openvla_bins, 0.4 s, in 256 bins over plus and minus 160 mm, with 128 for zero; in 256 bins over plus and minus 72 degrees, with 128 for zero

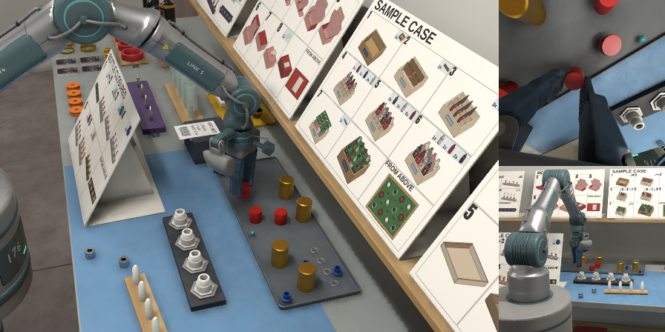R -30 57 1439, -4 85 53, -54 43 -72, 29. Base. Camera 881, 2 -84 -54

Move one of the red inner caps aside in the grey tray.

127 141 137 128 127 127 0 128 128 128
